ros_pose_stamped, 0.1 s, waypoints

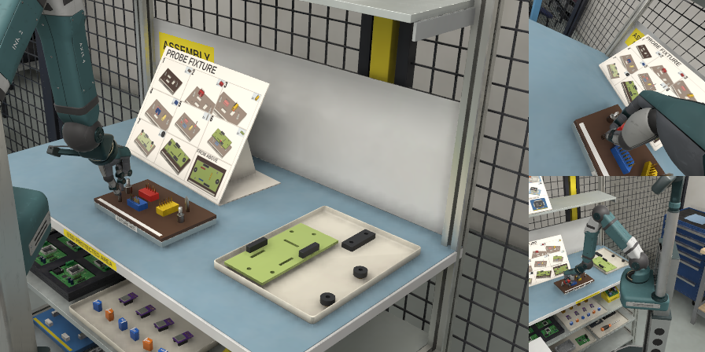R 513 -136 910, 15 -3 -99, 93 -34 15, 0, tips 15 39 124, 16 55 126, 6 45 63. Base. Camera -906 -447 1608, 91 -1 -42, 0 -100 1
pose: {position: {x: 0.5134, y: -0.1360, z: 0.9096}, orientation: {x: 0.816, y: 0.573, z: 0.050, w: 0.055}}
gripper: {position: 0.0000}
thumb: {thumb_x: 0.0154, thumb_y: 0.0387, thumb_z: 0.1238}
index: {index_x: 0.0160, index_y: 0.0553, index_z: 0.1256}
middle: {middle_x: 0.0065, middle_y: 0.0451, middle_z: 0.0628}
base: {forward: 0.0000, left: 0.0000, turn_left: 0.000}

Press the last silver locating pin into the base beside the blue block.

pose: {position: {x: 0.5135, y: -0.1360, z: 0.9036}, orientation: {x: 0.817, y: 0.572, z: 0.048, w: 0.049}}
thumb: {thumb_x: 0.0177, thumb_y: 0.0525, thumb_z: 0.1189}
index: {index_x: 0.0191, index_y: 0.0375, index_z: 0.1180}
middle: {middle_x: 0.0064, middle_y: 0.0451, middle_z: 0.0635}
base: {forward: 0.0009, left: 0.0000, turn_left: 0.000}
